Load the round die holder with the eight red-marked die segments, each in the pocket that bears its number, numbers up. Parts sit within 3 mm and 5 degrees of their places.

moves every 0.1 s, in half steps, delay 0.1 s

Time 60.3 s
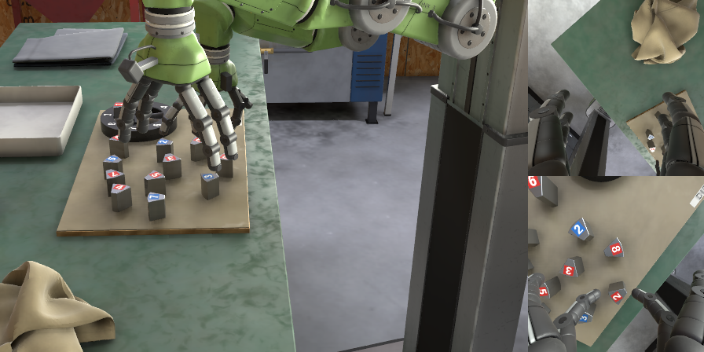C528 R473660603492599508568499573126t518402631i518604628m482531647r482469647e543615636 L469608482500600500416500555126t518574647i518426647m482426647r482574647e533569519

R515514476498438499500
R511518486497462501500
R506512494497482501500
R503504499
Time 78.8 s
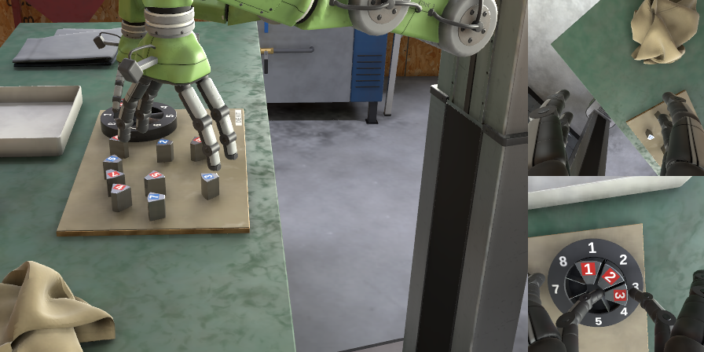C528 R423668663490599501505500600126t518402631i518604628m482532648r482467648e505604647 L469608482500600499416500555126t518574647i518426647m482426647r482574647e533569519

Rm500500499r500500499
Rm500497499r500503499
hold
hold
Rr500501500
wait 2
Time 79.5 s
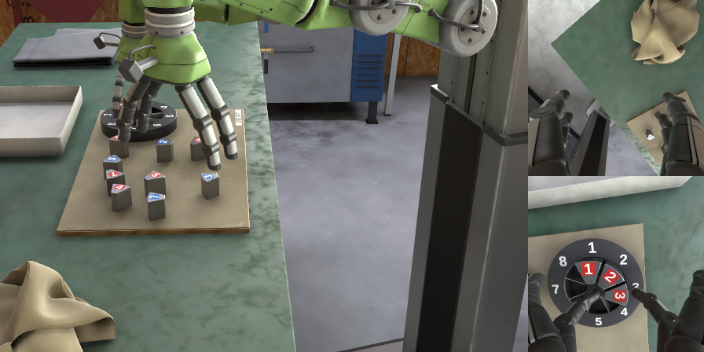C528 R423669663490599501506500600126t518402631i518604628m482532647r482468647e505604647 L469608482500600499416500555126t518574647i518426647m482426647r482574647e533569519

R504482498
R503468492
R502458471500502500500
R504462446500504500500
R505474413500504500500
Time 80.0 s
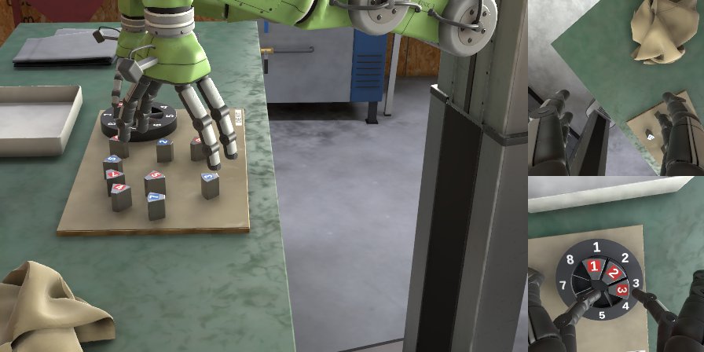C528 R423664661490599501506500600126t518402631i518604628m482532647r482468647e506603646 L469608482500600499416500555126t518574647i518426647m482426647r482574647e533569519

R509490388500506500500
R509498373500508500500
R508498368498510499500
R508498368498512499500
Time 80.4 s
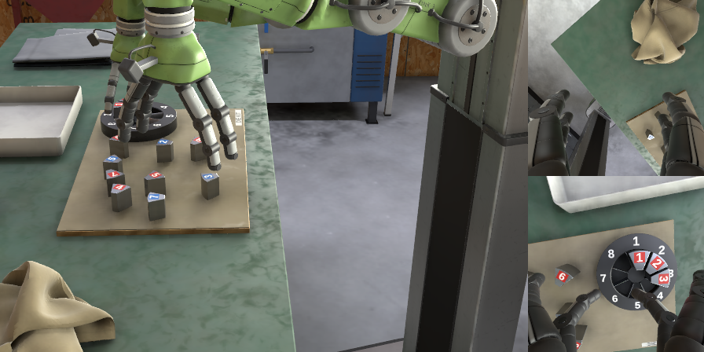C528 R425661637489599502511499599126t518402631i518604628m482531647r482468647e508604636 L469608482500600499416500555126t518574647i518426647m482426647r482574647e533569519

R508498368498514499500
R507500369497516501500
R506500367497516501500
R506498367499514502500
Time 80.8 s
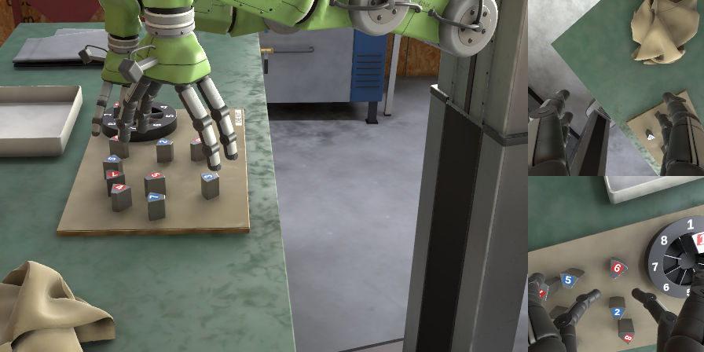C528 R426661609490599503522500598126t518402631i518604628m482531647r482468647e506604626 L469608482500600499416500555126t518574647i518426647m482426647r482574647e533569519

R507496365499512502500
R508496368497510501500
R508496370498508499500
R507498388498506499500
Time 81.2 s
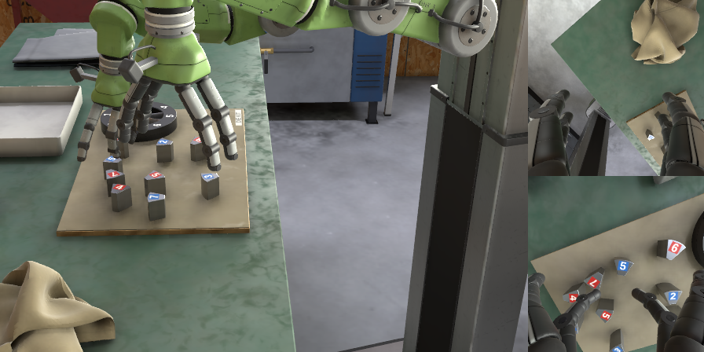C528 R427661581490599504530500595126t518402631i518604628m482531647r482468647e501600613 L469608482500600499416500555126t518574647i518426647m482426647r482574647e534569519

R504498411497506501500
R503502443
R503506469
R503514492499500502500
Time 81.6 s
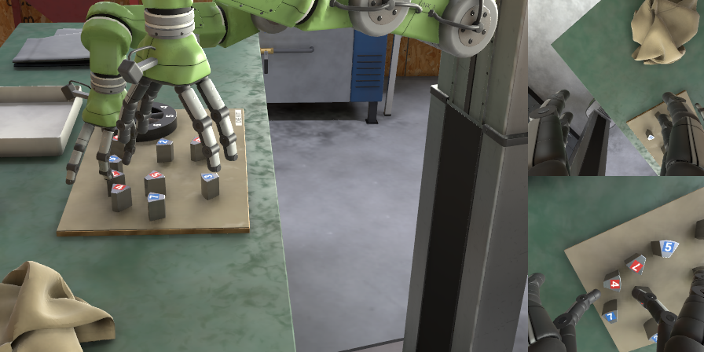C528 R428661564491599504534500594126t518402631i518604628m482531647r482468647e498596605 L469608481500600500416500555126t518574647i518426647m482426647r482574647e534569519

R502516501
R501512503
hold
hold
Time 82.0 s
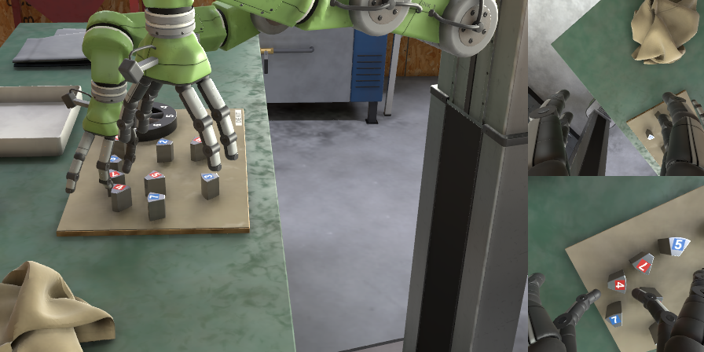C528 R428664564490599504534500594126t518402631i518604628m482531647r482468647e498596605 L469608482500600499416500555126t518574647i518426647m482426647r482574647e534569519

hold
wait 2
R501498506
hold
R501498506
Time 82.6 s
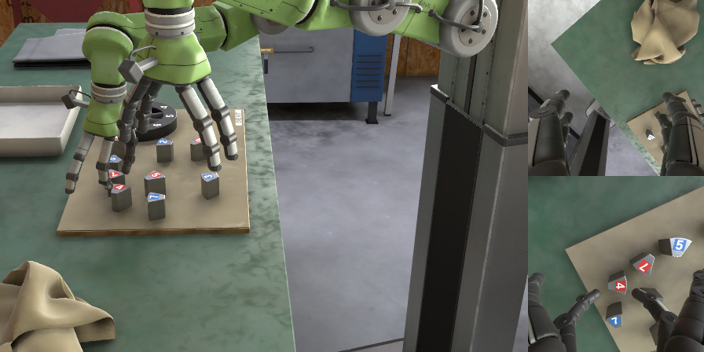C528 R428664564490599503534500594126t518402631i518604628m482531647r482468647e498597605 L469608482500600500416500555126t518574647i518426647m482426647r482574647e534569519

hold
hold
hold
R503508502
R502520501
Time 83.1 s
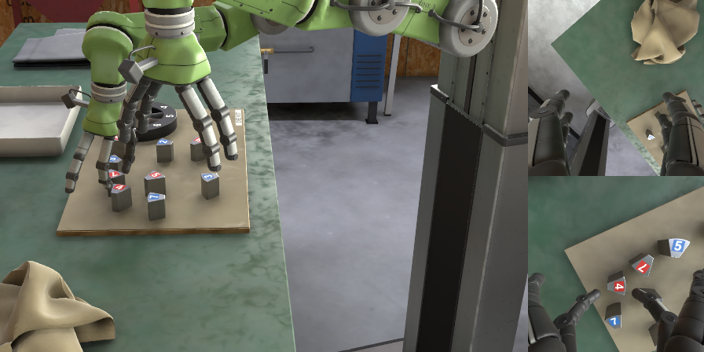C528 R428664564490599503534500594126t518402631i518604628m482531647r482468647e498597605 L469608482500600500416500555126t518574647i518426647m482426647r482574647e534569519

R502530501
R502532501
R502526504
R502516504
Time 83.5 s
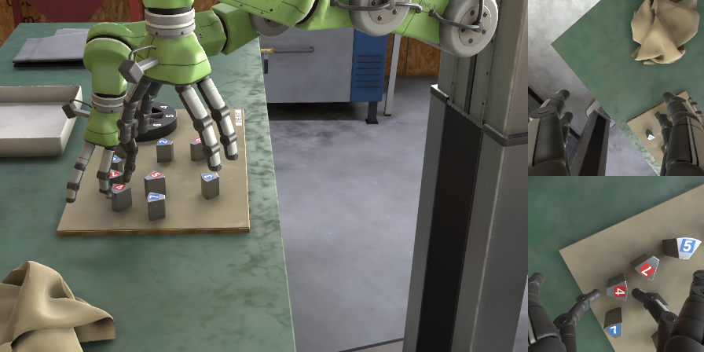C528 R428670564490599504534500594126t518402631i518604628m482531647r482468647e497598605 L469608482500600500416500555126t518574647i518426647m482426647r482574647e534569519

hold
hold
hold
Rm500488500r500512500
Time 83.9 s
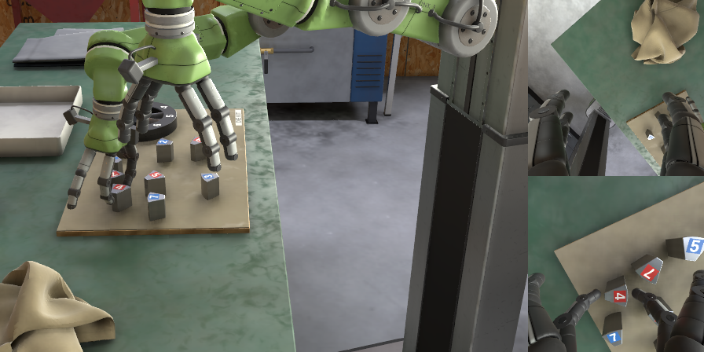C528 R428672564490599503534500594126t518402631i518604628m482531647r482468647e498598605 L469608482500600500416500555126t518574647i518426647m482426647r482574647e534569519

hold
hold
Rm500494499r500507499
Rm500491498r500510498
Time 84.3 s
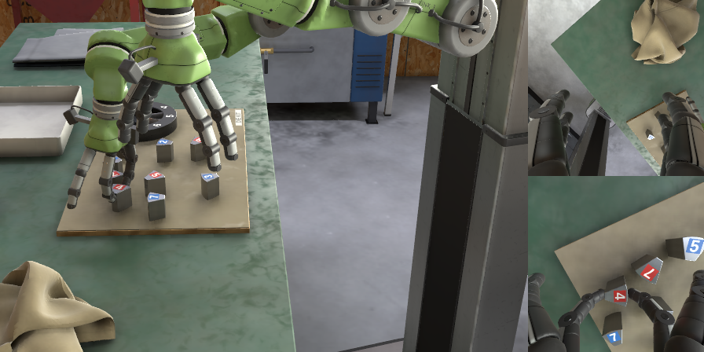C528 R428672564490599503534500594126t518402631i518604628m482523647r482477647e498598605 L469608482500600500416500555126t518574647i518426647m482426647r482574647e534569519

Rm500487496r500514496
Rm500484495r500517495
Rm500482494r500518494
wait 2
R503484502
R503466507
R502438520500502500500
R504422543500504500500
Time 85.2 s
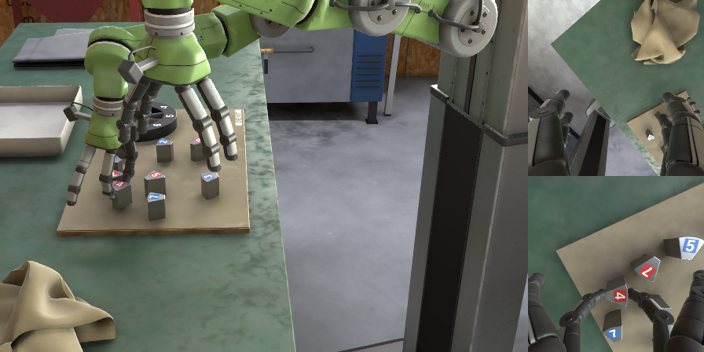C528 R428669564490599503534500594126t518402631i518604628m482523647r482477647e498598605 L469609482500600500416500555126t518574647i518426647m482426647r482574647e534569519

R505432571500508500500
R505456600501510498500
R506480622501514498500
R505492635501516498500
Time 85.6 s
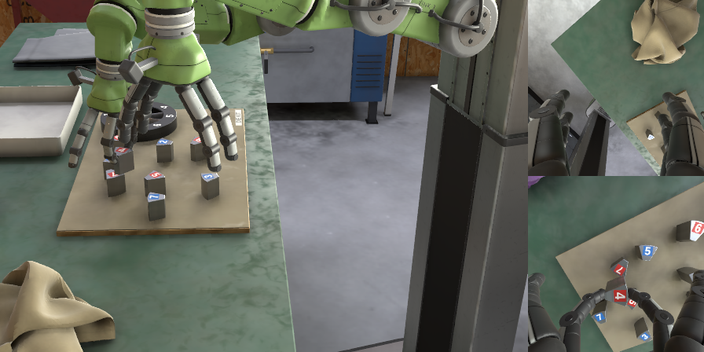C528 R428656580490599504539501592126t518402631i518604628m482523647r482477647e504601616 L469608482500600500416500555126t518574647i518426647m482426647r482574647e534569519

R508500642501520498500
R506500644501524498500
R508500642501526498500
R506498641501528498500
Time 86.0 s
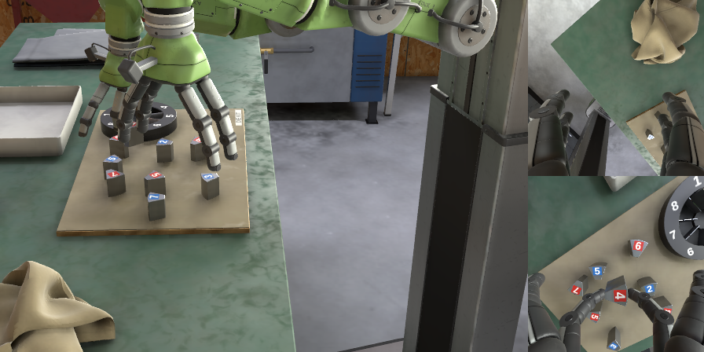C528 R429656608491599505552501585126t518402631i518604628m482523647r482477647e509605628 L469608482500600500416500555126t518574647i518426647m482426647r482574647e534569519

R507498639501528498500
R506496641501524498500
R509496640503520499500
R508496637503518499500
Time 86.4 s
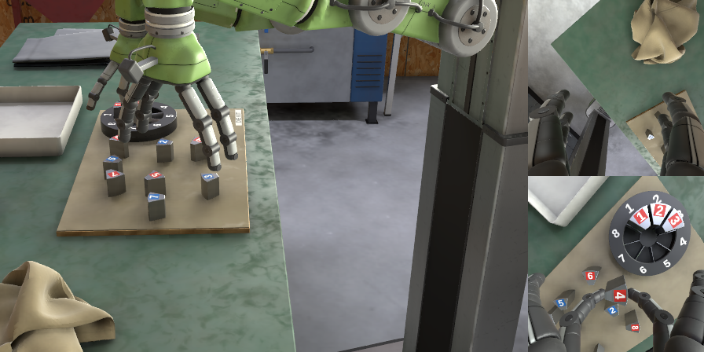C528 R430656637492600506566501575126t518402631i518604628m482523647r482477647e511605637 L469608482500600500416500555126t518574647i518426647m482426647r482574647e533569519

R508498623502516501500
R506498603500512500500
R505500571
R503500544503504499500
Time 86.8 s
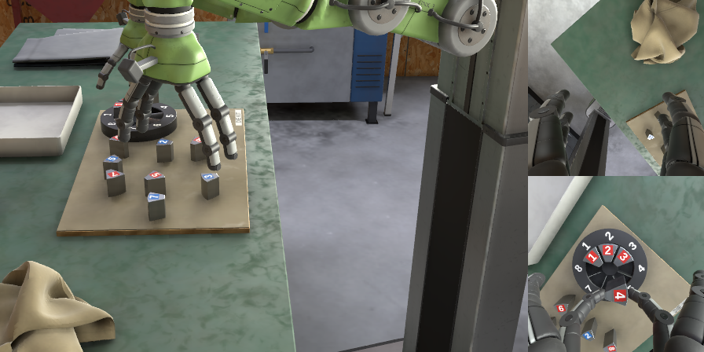C528 R431656660493600506573501568126t518402631i518604628m482523647r482477647e511605644 L469608482500600499416500555126t518574647i518426647m482426647r482574647e533569519

R504500519
hold
hold
hold
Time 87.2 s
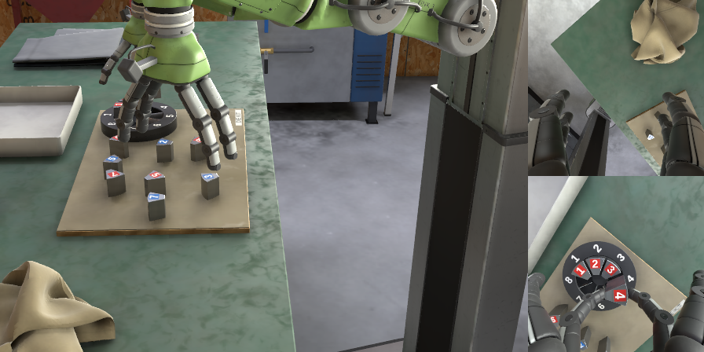C528 R431657664493599508574500567126t518402631i518604628m482523647r482477647e511605645 L469608482500600499416500555126t518574647i518426647m482426647r482574647e533569519

hold
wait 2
R502498497
hold
hold
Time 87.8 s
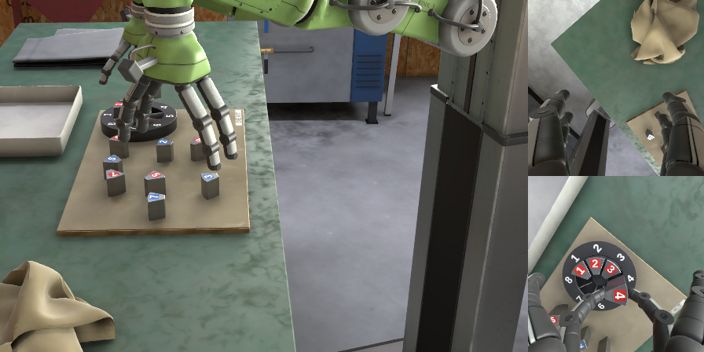C528 R431657664493599508574500567126t518402631i518604628m482523647r482477647e511605644 L469608482500600499416500555126t518574647i518426647m482426647r482574647e533569519

hold
R503502499
R504512498500502500500
R504522498
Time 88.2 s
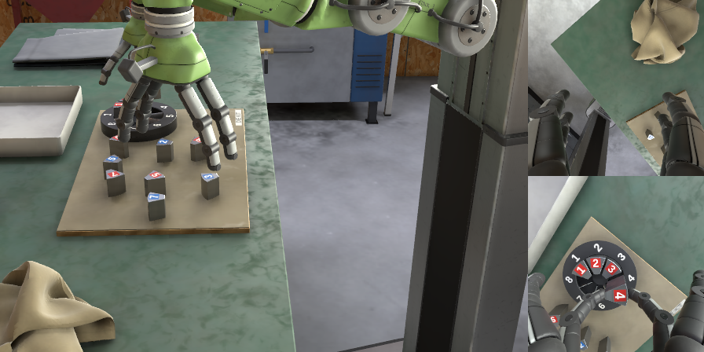C528 R431658664493599508574500567126t518402631i518604628m482523647r482477647e511606644 L469608482500600499416500555126t518574647i518426647m482426647r482574647e533569519

R503528499
R503528499
R503526499
R503522499
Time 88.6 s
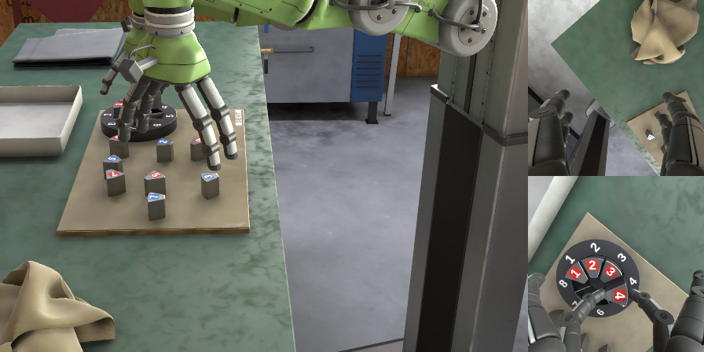C528 R432664663493599508575500567126t518402631i518604628m482523647r482477647e511608644 L469608482500600499416500555126t518574647i518426647m482426647r482574647e533569519

R503518499
R503514499
R503508499
R503502499
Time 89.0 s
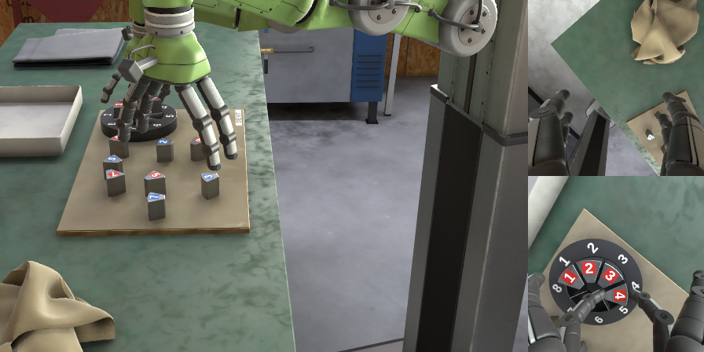C528 R431668663493599508575500567126t518402631i518604628m482523647r482477647e511609644 L469608482500600499416500555126t518574647i518426647m482426647r482574647e533569519

hold
hold
Rm500511500r500490500
Rm500512500r500488500
Rm500512500r500487500
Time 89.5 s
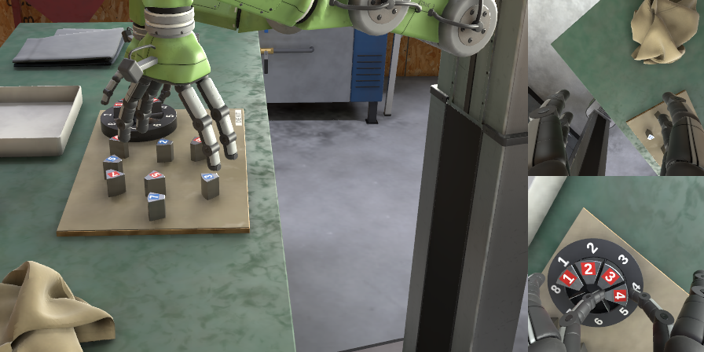C528 R431668663493599508575500567126t518402631i518604628m482526647r482475647e512609644 L469608482500600499416500555126t518574647i518426647m482426647r482574647e533569519

R503500499m500506499r500493499
R502502501m500500499r500500499
Rm500497499r500503499
Rm500497500r500503500
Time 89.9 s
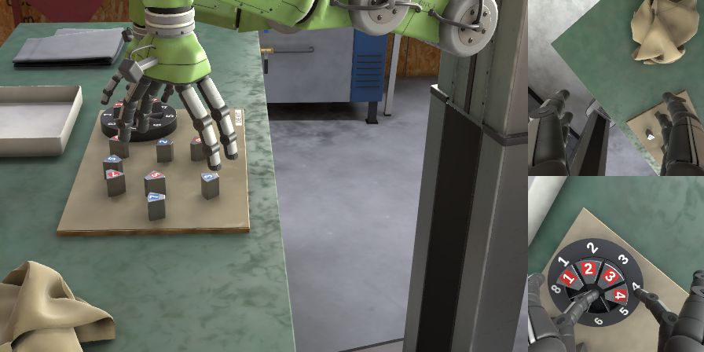C528 R431669663493599508575500567126t518402631i518604628m482534646r482466647e511609644 L469608482500600499416500555126t518574647i518426647m482426647r482574647e533569519

hold
hold
R504484498
R504468490
R506460471
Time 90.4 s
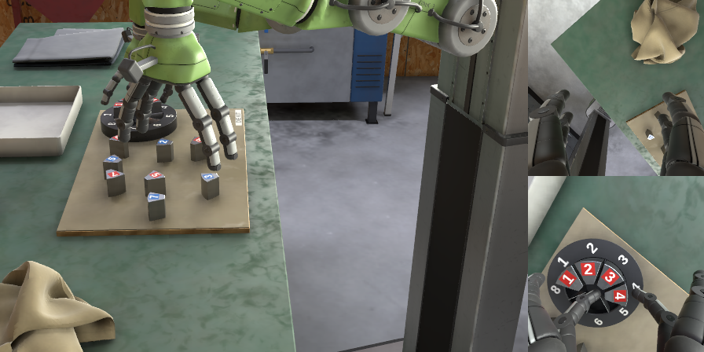C528 R432667663493599508575500566126t518402631i518604628m482531647r482469647e512608644 L469608482500600499416500555126t518574647i518426647m482426647r482574647e533569519

R509460449
R513472419
R517488395
R520498378
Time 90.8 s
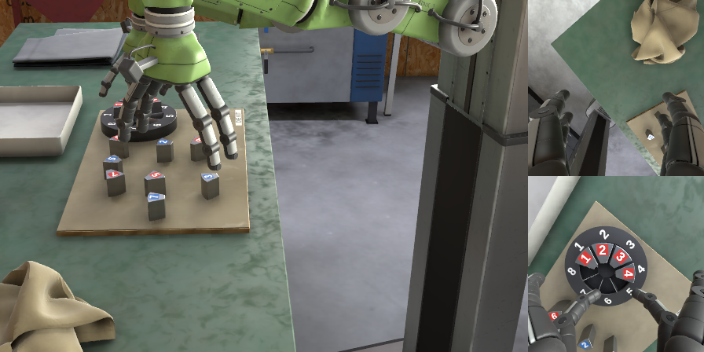C528 R433661650493599508575500567126t518402631i518604628m482531647r482469647e515608639 L469608482500600499416500555126t518574647i518426647m482426647r482574647e533569519

R519498372
R521500369
R521500369
R519500368
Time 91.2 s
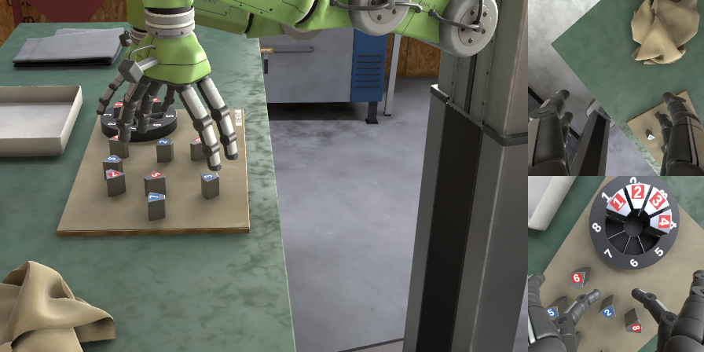C528 R437661628493599509575499567126t518402631i518604628m482531647r482469647e516609633 L469608482500600499416500555126t518574647i518426647m482426647r482574647e533569519

R518498367
R518500370
R519500372
R517504387
